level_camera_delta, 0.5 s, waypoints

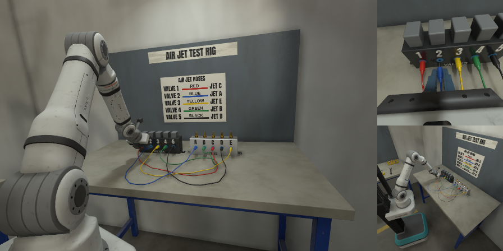R -250 316 974, 20 66 72, 97 0 -26, 13. Base. Camera 370, -1 21 98, 100 6 0

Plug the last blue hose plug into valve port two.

R506504512500498501488 B499500500
